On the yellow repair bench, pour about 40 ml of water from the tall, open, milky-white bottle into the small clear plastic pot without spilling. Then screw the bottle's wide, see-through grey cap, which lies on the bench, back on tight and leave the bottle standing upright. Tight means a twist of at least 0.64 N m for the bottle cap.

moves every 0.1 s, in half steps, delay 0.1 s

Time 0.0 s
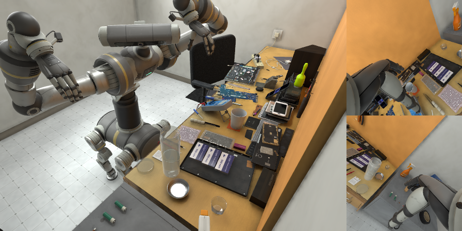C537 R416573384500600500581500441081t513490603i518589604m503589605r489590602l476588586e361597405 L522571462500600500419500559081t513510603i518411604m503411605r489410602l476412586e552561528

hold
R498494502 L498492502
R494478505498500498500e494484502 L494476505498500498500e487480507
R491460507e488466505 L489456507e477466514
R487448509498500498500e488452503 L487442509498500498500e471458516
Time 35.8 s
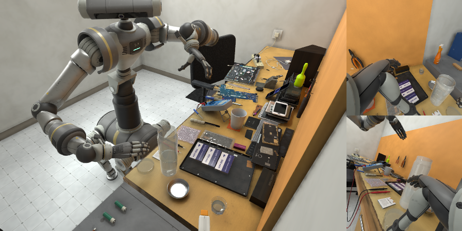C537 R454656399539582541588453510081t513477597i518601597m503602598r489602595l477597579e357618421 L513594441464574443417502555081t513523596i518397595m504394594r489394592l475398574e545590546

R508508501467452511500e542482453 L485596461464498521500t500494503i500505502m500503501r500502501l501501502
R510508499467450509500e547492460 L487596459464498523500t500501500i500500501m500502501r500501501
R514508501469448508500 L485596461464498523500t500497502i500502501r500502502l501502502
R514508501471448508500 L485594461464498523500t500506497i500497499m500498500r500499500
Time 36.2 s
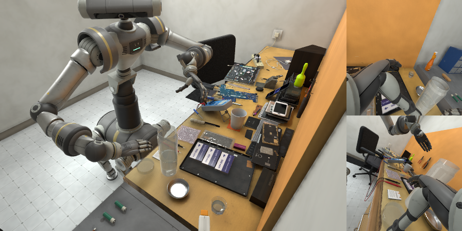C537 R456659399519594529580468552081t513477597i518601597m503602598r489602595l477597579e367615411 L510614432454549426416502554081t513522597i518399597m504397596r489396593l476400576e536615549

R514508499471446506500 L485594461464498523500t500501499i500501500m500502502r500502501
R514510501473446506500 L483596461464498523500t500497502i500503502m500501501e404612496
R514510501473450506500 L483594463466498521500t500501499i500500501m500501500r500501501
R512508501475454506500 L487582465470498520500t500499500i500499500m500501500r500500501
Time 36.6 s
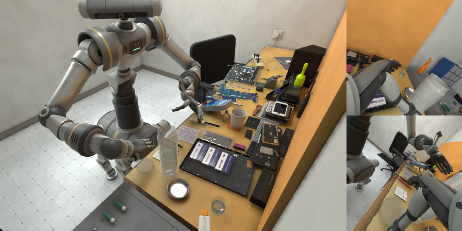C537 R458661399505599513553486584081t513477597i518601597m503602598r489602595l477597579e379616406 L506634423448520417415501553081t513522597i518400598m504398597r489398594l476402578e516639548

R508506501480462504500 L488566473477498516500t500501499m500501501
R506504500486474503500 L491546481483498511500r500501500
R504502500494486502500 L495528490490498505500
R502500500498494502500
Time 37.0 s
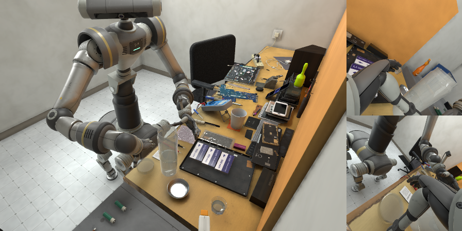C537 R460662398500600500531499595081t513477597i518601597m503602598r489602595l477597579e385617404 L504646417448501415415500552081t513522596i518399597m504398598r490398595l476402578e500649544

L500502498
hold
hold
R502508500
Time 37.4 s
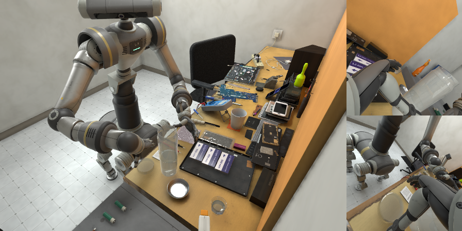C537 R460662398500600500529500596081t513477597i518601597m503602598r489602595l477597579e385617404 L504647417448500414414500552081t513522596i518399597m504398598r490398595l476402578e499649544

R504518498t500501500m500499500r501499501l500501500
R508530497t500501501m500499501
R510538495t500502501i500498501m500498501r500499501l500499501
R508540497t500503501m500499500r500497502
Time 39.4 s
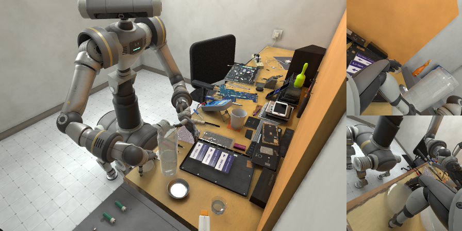C537 R462678397500600500529500596081t512491604i518587605m503588605r490588602l477586587e390623407 L504646417448500414414500552081t513522596i518399597m504398598r490398595l476402578e499649544

Rt500496499m500495500r500495500l500501500
Rm500495500r500495500
Rm500495500r500495500
Rm500495500r500495500l500498501
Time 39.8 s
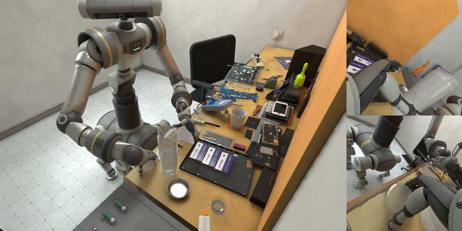C537 R462678397500600500529500596081t512487603i518588605m503582605r490581602l477586587e390623407 L504646417448500414414500552081t513522596i518399597m504398598r490398595l476402578e499650544

Rm500495500r500495500l500497502
Rt500507502i500498501m500499500r500499500l500496502
Rt500518504i500493502m500498500l500495503
Rt501527505i500488503m500495500
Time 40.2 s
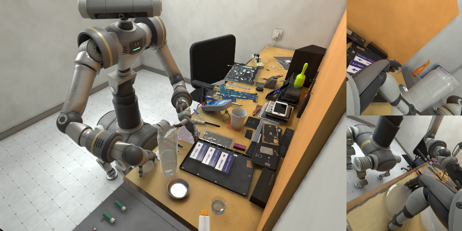C537 R462678397500600500529500596081t512489603i517586605m503580605r490577602l477582589e390623407 L504646417448500414414500552081t513522596i518399597m504398598r490398595l476402578e499649544

Rt501527504i500487503m500491500
Rt501527503i499484502m501487499
Rt500526503r500498500l500498501
hold
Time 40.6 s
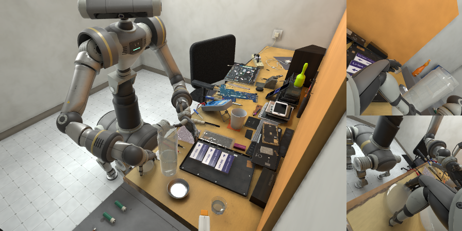C537 R462677397500600500529500596077t512493604i518583606m503580605r490578602l477579590e390623407 L504646417448500414414500552081t513522596i518399597m504398598r490398595l476402578e499649544

Ri500487502
hold
hold
R498492500
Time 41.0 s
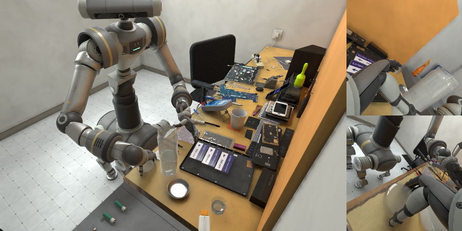C537 R462678397500600500529500596077t512493604i518583606m503580605r490576602l477577591e390623407 L504646417448500414414500552081t513522596i518399597m504398598r490398595l476402578e499649544

R496476498
R496450494500496500500
R495426494500490500500
R495402492500478500500e504470480
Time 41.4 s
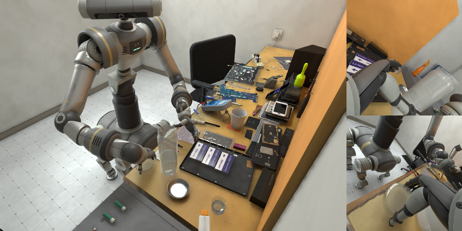C537 R461670396500600500527500596076t512493604i518583606m504580605r490576602l477577591e388619405 L504646417448500414414500552081t513522596i518399597m504398598r490398595l476402578e499650544

R495386492500466500500e514458471 L498502498
R499374492500454500500e523432460 L493504489
R498372494500448500500e532418456 L488504479
R502390494502452500500e535428467 L480506468
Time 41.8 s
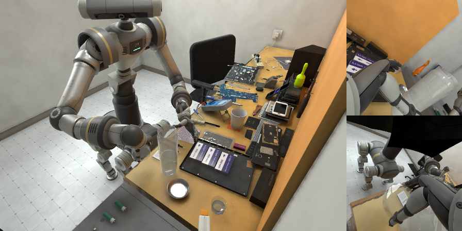C537 R461645395500600499499501600076t512493604i518583606m504580605r490576602l477577591e393606397 L503647415448500414414500552081t513522596i518399597m504398598r490398595l476402578e498650542

R506414496502458500500e536442475 L475508460
R510424497500460500500e534436477 L473508456
R512430497500460500500e534416479 L475506456
R514438497500456500500e534402483 L475502458
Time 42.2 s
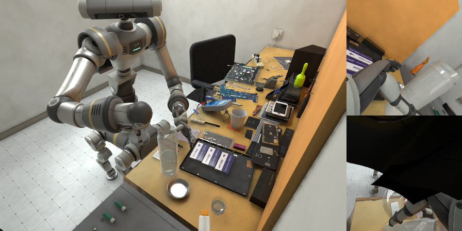C537 R462626394501600500467500594076t512493604i518583606m504580605r490576602l477577591e400590392 L498649407448500414414500552081t513522596i518399597m504398598r490398595l476402578e492651532

R514444497500454500500e535396487 L471502458
R516454499500448502500t501525503i499487502e539396495 L472504454
R516466497500438502500e546400504 L474502450
R516474499500428500500e549410510 L474498454
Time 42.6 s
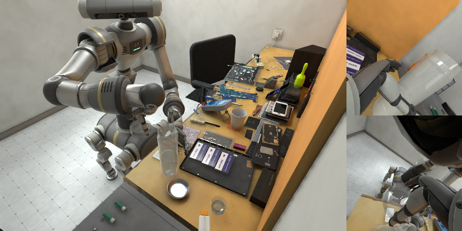C537 R465615393500600500435500576076t512493604i518583606m504580605r490576602l477577591e409568390 L492649397448500414414500552081t513522596i518399597m504398598r490398595l476402578e486649522

R516486501500420500500e547426514 L477500466
R520496502500412500500e545434518 L486500477t500498502i500504502m500503502r500502502l500503502
R520498502500408500500e540434521 Lt500495503i500506504m500505503r500504503l500505504
R518498501500408500500e529446518 Lm500505503r500504503l500505504
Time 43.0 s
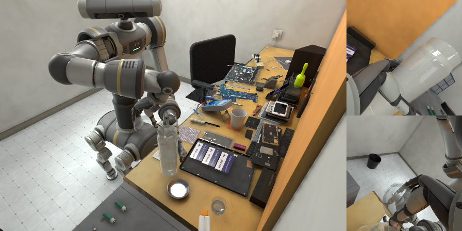C537 R469612393500600500403500524076t513493604i518583606m504580605r490576602l477577591e418553394 L488649390448500414414500552081t513522597i518401598m504400599r490399596l477404580e482648517

R518498501500408500500e513470511 Lt500496502i500505503m500505503r500505503l499505503
R520500500500408500500e502486504 Li500506504m500504503r500505503l499505503
R518498501500408500500e490490501 Li500506503m500504503r500505503l499505503
R518498501500408500500e480488500 Lt500498501i500506503m500505503r500505503l500505503
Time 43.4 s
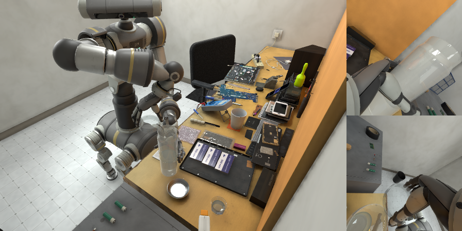C537 R473612393500600500410500456076t513493604i518583606m504580605r490576602l477577591e419548396 L488649390448500414414500552081t513517600i518407603m504406603r490405600l477414587e482648517

R518498501500410498500 Lt500497502i500505502m500506502r500505502l499500500
R516500499500410498500t500524503m500487500 Lt500496503m500506501r500505501l500498499
R516502497500408500500 Lt500496502i500499499m500505500r500505500
R514500497500408500500 Lt500494502i500498499m500505500r500505500
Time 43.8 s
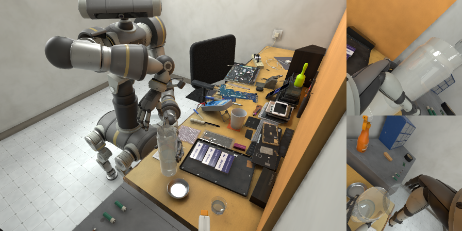C537 R477612394500600500459500409076t513493604i517583606m503580605r490576602l477577591e411548395 L488649390448500414414500552081t512514602i518413605m504413605r490412602l477415588e482648517

R514500497500410500500 Lt500499500m500505500r500505500
R514502497500410500500 Li500497499m500505500r500506500
R514502497500408500500 Lm500505500r500506500
R514502497500408500500 Lm500505500r500506500
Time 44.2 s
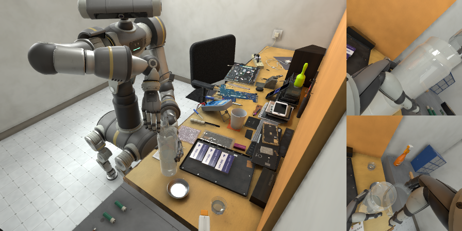C537 R480612393500600500526500403076t513493604i517583606m503580606r490576602l477577591e397553393 L488649390448500414414500552081t513512602i518410603m504419605r490419602l477414587e482648517

R514500497500410500500 Lt500501500m500505500r500506500
R516502495502414500500 Lm500505500r500501500
R518508495502426498500 Lt500495501i500503501m500501500r500498500
R522512496500442498500t499523503 Lt501476504i500512503m500505500l500501501
